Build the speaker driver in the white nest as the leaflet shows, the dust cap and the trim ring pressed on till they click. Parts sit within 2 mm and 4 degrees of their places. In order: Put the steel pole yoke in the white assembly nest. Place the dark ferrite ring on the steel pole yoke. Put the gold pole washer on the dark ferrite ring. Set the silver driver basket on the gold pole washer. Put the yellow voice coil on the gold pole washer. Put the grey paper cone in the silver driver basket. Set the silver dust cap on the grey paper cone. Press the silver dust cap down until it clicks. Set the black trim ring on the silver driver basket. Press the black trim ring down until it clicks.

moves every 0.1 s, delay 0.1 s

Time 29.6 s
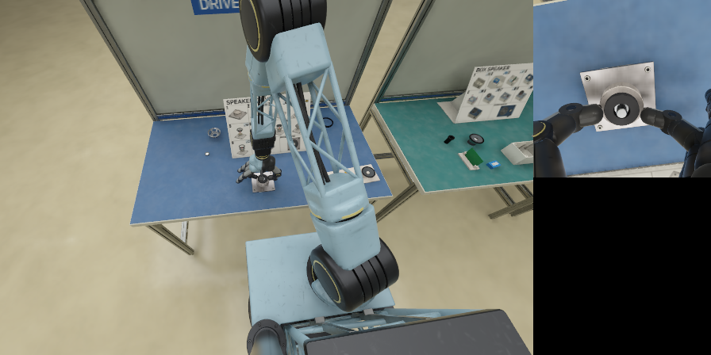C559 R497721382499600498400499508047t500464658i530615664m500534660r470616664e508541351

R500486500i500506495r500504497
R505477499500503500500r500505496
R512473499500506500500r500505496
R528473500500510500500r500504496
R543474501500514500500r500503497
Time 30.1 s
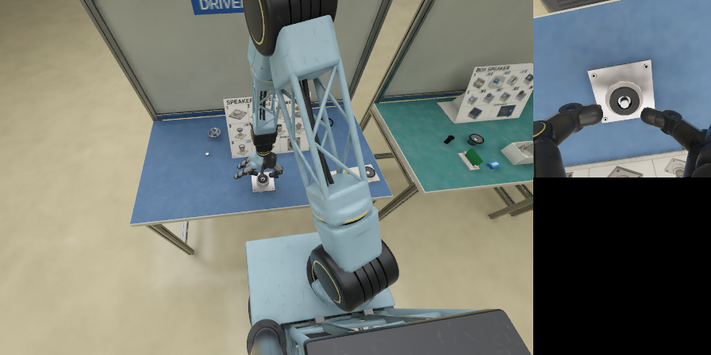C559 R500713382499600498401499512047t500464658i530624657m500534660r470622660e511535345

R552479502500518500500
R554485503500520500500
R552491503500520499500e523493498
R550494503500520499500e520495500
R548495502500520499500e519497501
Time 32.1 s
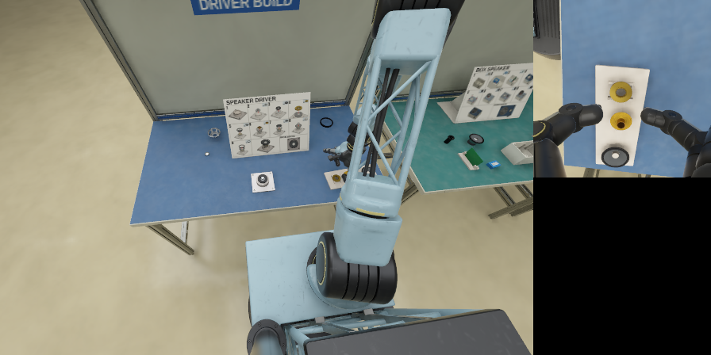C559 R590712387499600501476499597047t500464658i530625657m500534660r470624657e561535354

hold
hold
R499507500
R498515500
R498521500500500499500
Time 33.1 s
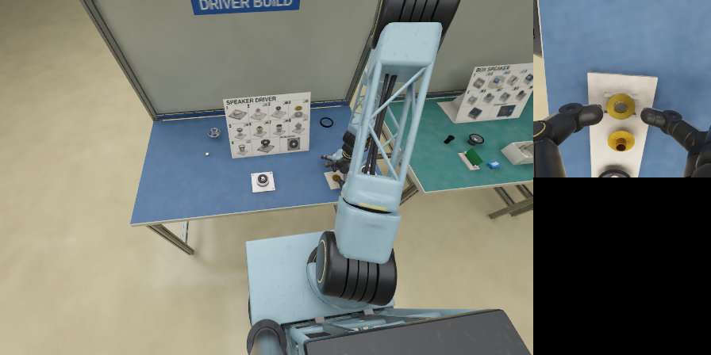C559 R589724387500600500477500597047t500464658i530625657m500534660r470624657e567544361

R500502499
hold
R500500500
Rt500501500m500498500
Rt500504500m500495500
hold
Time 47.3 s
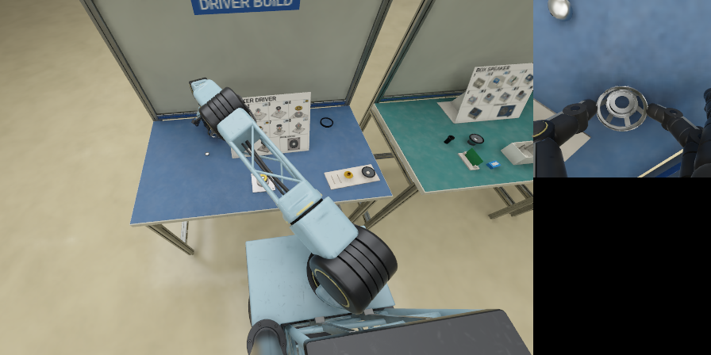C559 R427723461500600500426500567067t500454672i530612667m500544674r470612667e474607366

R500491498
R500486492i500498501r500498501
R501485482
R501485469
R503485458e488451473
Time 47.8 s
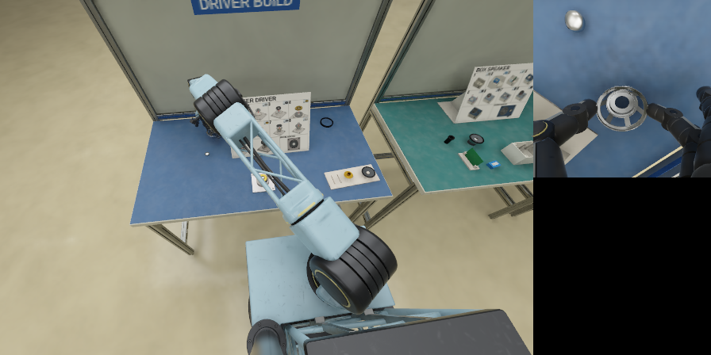C559 R427718456500600500426500567067t500454672i530606670m500544674r470606670e472600363

R505485451e489448468
R508486447500499499500e492449467
R513487448e497452469
R519487450e502454472
R526487452499499500500e507456475
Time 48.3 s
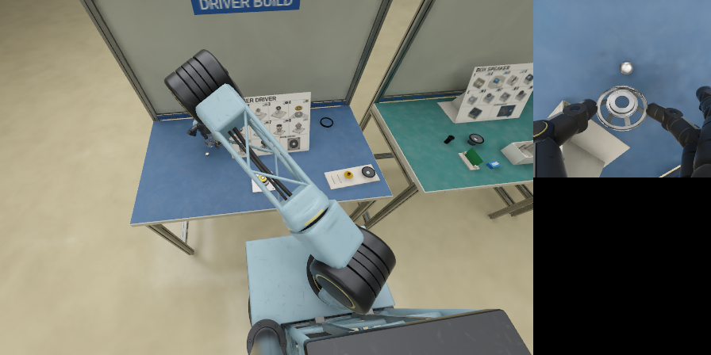C559 R431711431500600501425499566067t500454672i530606670m500544674r470606670e469573348

R532488455
R538490457499498499500
R541491459
R543493461
R545495465
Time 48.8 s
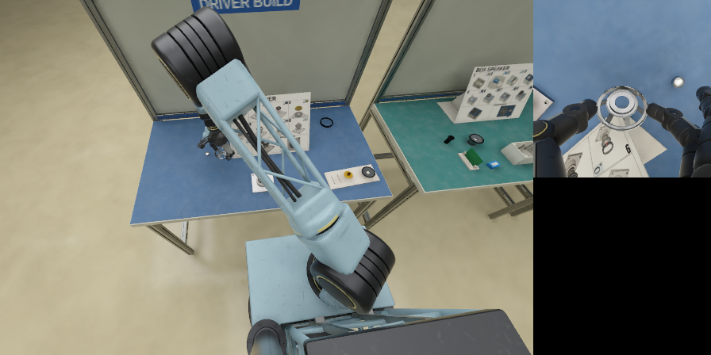C559 R449706408499600501423499564067t500454672i530606670m500544674r470606670e475552337

R547498468
R549500471
R550500473e523481498
R551499475e524483499
R551498476e526483499
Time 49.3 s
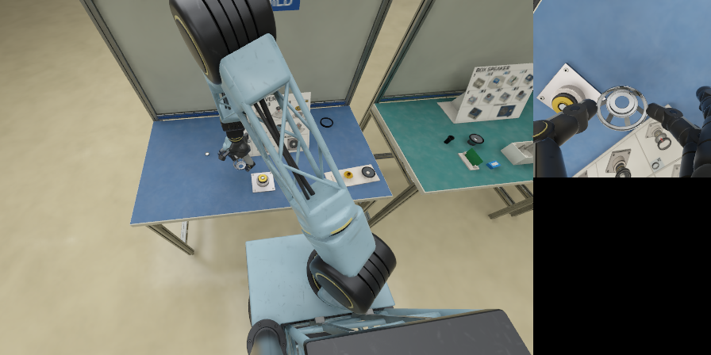C559 R474705393500600501423499564067t500454672i530606670m500544674r470606670e488538334

R550498477499501500500
R544499479
R535501483499502499500
R524505488499502499500
R512510494
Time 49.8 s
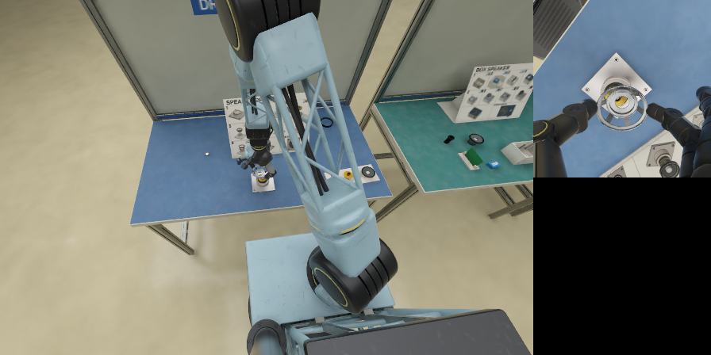C559 R496705382500600500425500566067t500454672i530606670m500544674r470606670e502531335

R505511499500501500500
R501507501
hold
hold
hold
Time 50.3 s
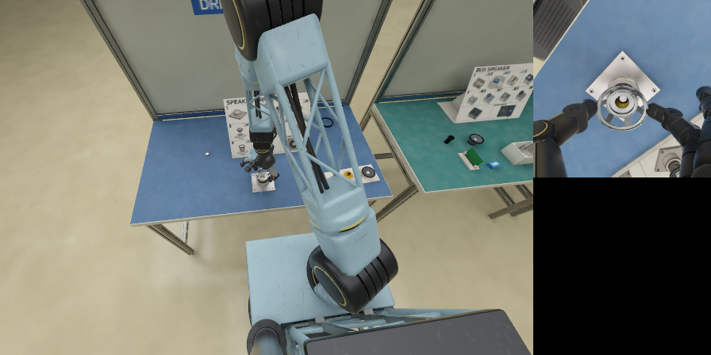C559 R498709382500600500426500567067t500454672i530606670m500544674r470606670e503532338

R500501500
R500504501
R499506501
R499506501
R499504501
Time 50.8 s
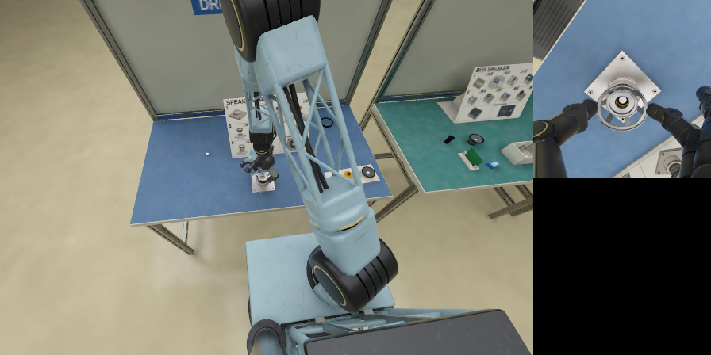C559 R497710382500600500426500567067t500454672i530606670m500544674r470606670e503533339

R500504500
R500505500
hold
hold
R501500500
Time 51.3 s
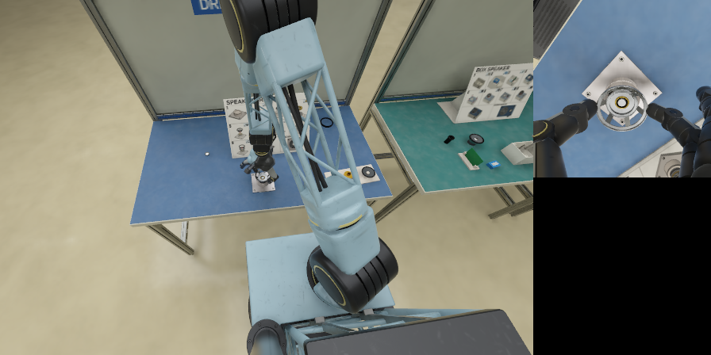C559 R497712382500600500425500567067t500454672i530606670m500544674r470606670e503535341

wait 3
Rt500502500m500497500
Rt500501500m500499500
Rt500499501m500500501
Rt500499502m500501502
R500500500t500498503m500501503
Rm500501503
Rt500496502i500501499m500504502r500501499
Rt500496501i500510494m500504501r500510494
Ri500513492r500513492
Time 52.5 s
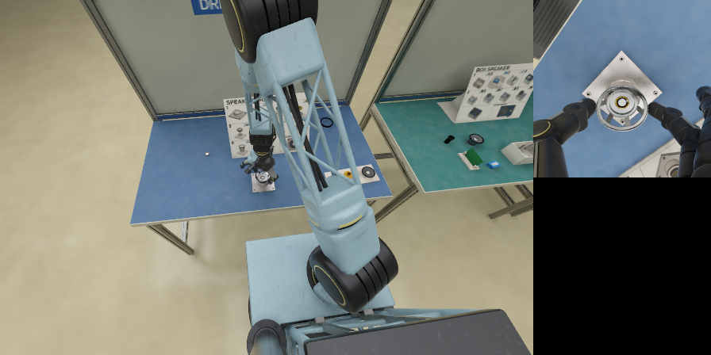C559 R497712382500600500426500567073t500451675i530606670m500547678r470606670e503535341

Ri500514490m500502500r500514490
R500497500i500509493r500509493
R500490500i500505495r500505495
R502483500t500503500i500506495m500497500r500505495
R503479500t500507495m500493495
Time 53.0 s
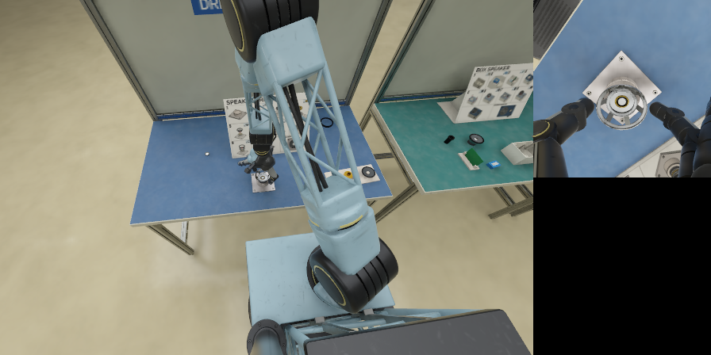C559 R498711382500600500426500567079t500448676i530620661m500550678r470621661e503534339

R511479501t500510490m500490490
R524481502t500512484m500489485
R539484504t500511486m500490487e520488495
R549488504499500499500t500510490m500490491e525490500
R555491504t500506495m500490496e530492504
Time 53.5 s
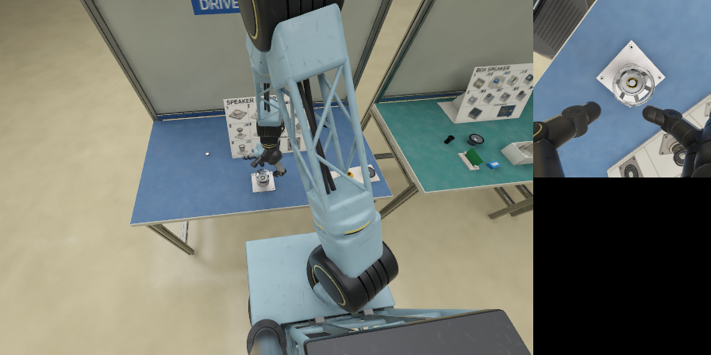C559 R507701383499600500425499567051t500461663i530624658m500536664r470619662e510527334

R557493504m500490499e533493506
R557494505t500502500m500494500
R556497504t500504502m500495500
R557498505t500506502m500495500
R557498505t500506501
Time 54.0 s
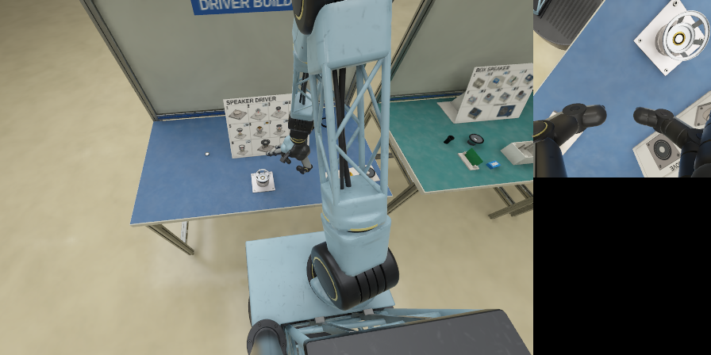C559 R535698385500600500425500567032t500469657i530624658m500524660r470619662e527523337

R557499506500500499500
R557501505t500504500
R557503505e526506510
R556503505499501499500t500500499e525507510
R555504505t500500499i500499500m500497499r500504497
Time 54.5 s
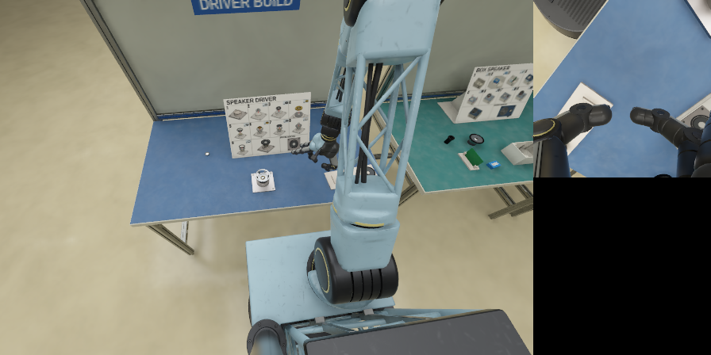C559 R564698388500600499425501566022t500475658i530624658m500520660r470619662e545524341

R555504505i500501499m500499500r500505495
R556506505500500499500t500501500
R555509505t500502500i500505496m500501500r500503497
R549514504
R540517502t500502500i500502498
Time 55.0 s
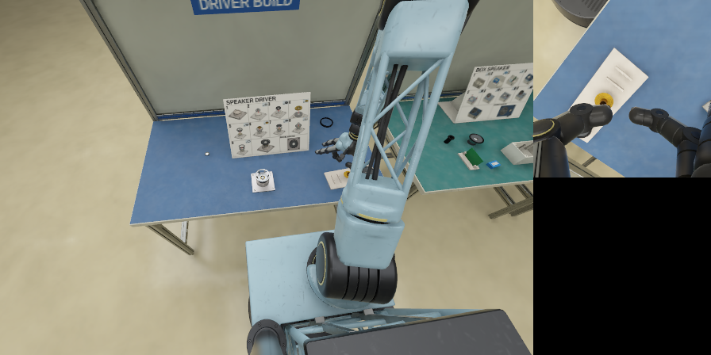C559 R593700391501600498426502567020t500476658i530623659m500519660r470624658e562529347

R526518500
R511517499
R502513500501500499500
R500507500
hold
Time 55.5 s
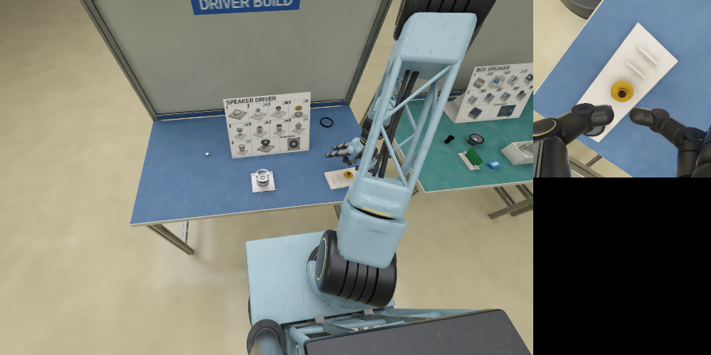C559 R605709391502600498426502567019t500478658i530624657m500520660r470625657e572536352

R500500500
hold
R500503500
R500510499
R500517499499500500500
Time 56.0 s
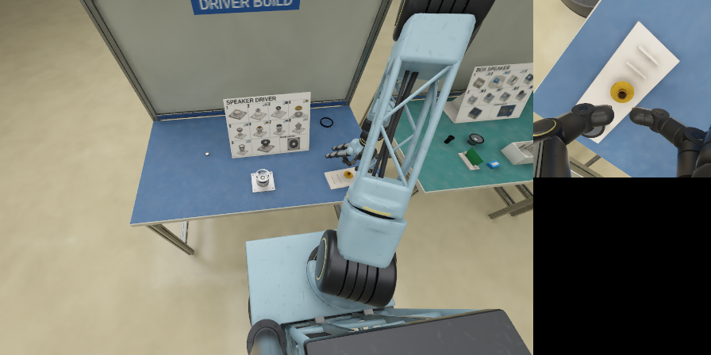C559 R605710391502600499426502567019t500478658i530624657m500520660r470625657e572536353

R500522500e503516515
R500522500e504516515
R500518500
R500513500
R500509500
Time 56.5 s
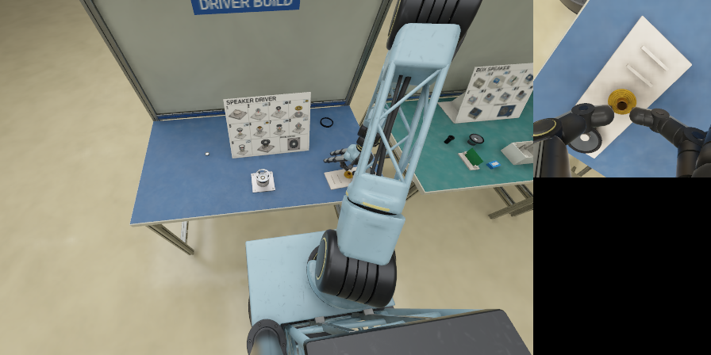C559 R605720391502600498426503567019t500478658i530624657m500520660r470625657e574543359

R499505500
hold
R500500500
Rt500501500m500499500
Rt500505500m500495500
hold
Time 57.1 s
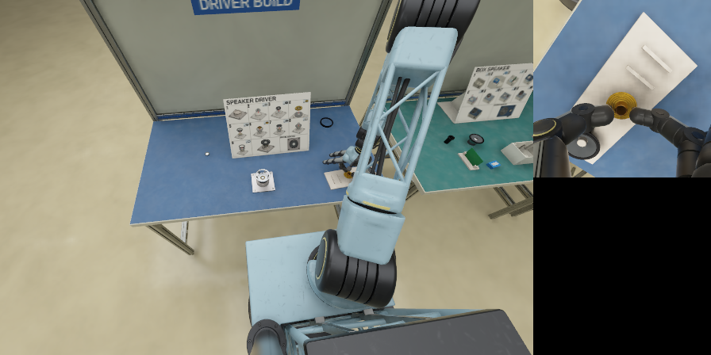C559 R605722391502600498426503567019t500478658i530624657m500520660r470625657e576545360

Rm500495500
Rt500504500m500495500
Rm500495500
Rt500500499m500498499r500499501
Rt500501498i500494505m500496497r500494505
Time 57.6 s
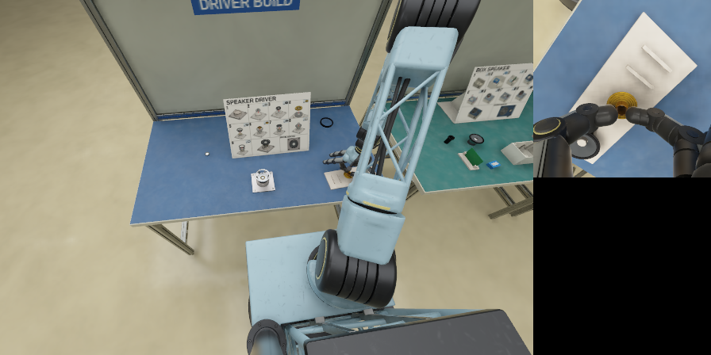C559 R605722391502600498426503567009t500482659i530624657m500515661r470625657e576545360

Ri500493506r500493506
Rt500503499i500493506m500495498r500492506
Ri500492506r500492506
Ri500492506r500492506
Rr500493505
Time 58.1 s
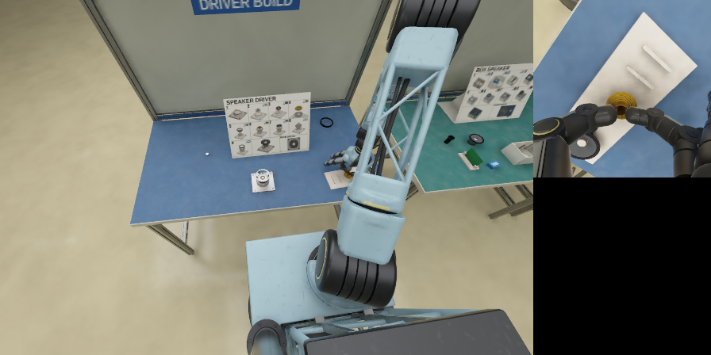C559 R605722391502600498426503567009t500482658i530615665m500514661r470615665e576545360

R500499500i500494504r500492505
R500495500
R500489500
R497482500t500503498i500497501
R492477499
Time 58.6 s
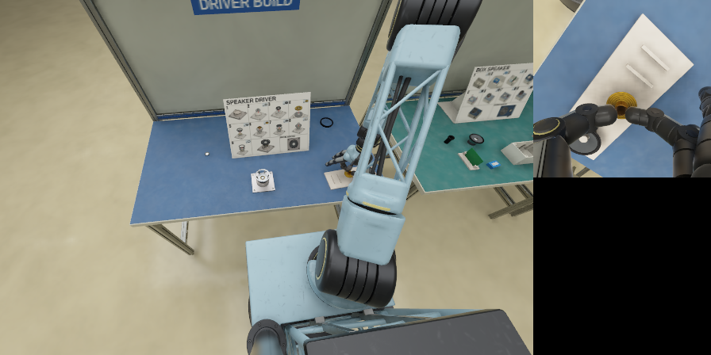C559 R605719391502600498426503567009t500482658i530608669m500514661r470606670e575544359

R480475498
R467474497
R455476496
R449480495i500499501m500495497
R447485495
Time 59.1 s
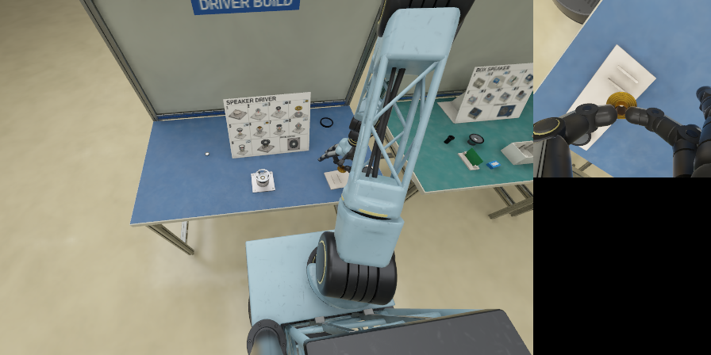C559 R590707390502600498426503567009t500482658i530606670m500514661r470606670e563533352

R446489495e458489489
R444490496
R443491495
R444492496
R445494495
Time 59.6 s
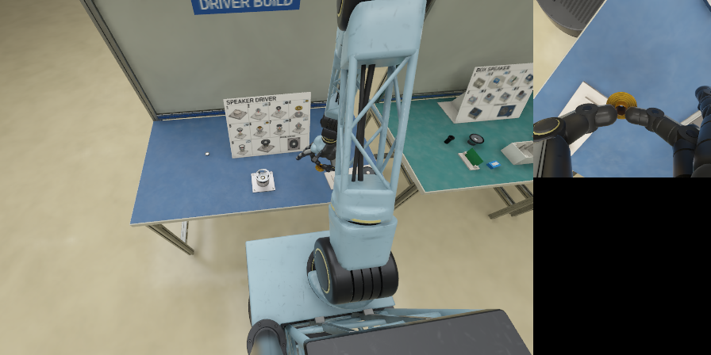C559 R561701387502600498426503567009t500482658i530605671m500514661r470606670e542527345

R445496496
R445498497
R445500497e463501491
R445501498
R444502497
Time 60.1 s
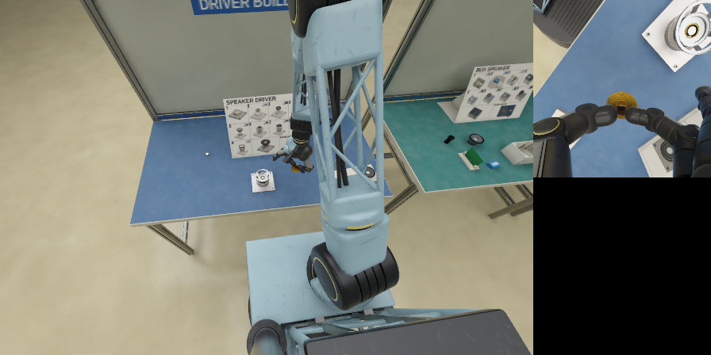C559 R533700385502600498426503567009t500482658i530605671m500514661r470606670e524526339

R444502495
R445505494
R445509495
R453513497
R465515498
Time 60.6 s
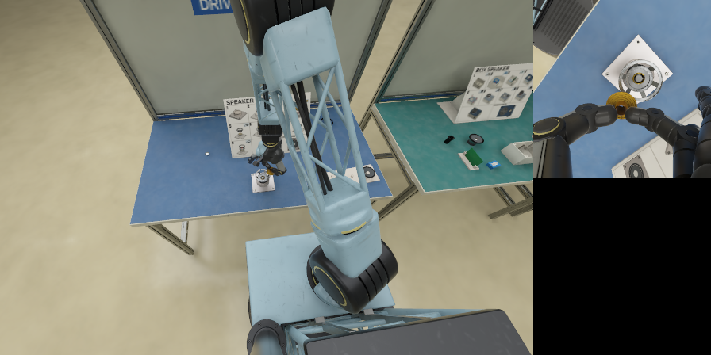C559 R505703383503600498426503567009t500482658i530605671m500514661r470606670e506529334

R481517499
R493516500
R500511500
R501504500
hold
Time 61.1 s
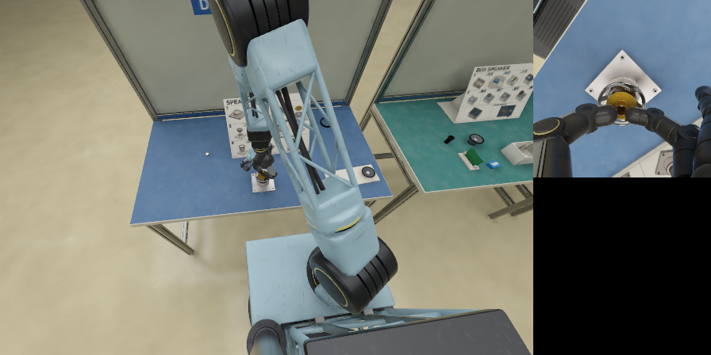C559 R497710382502600498426503567009t500482658i530605671m500514661r470606670e499534338

hold
hold
R501502500
R501504500
R500506501e495505503
R500506501e495505503
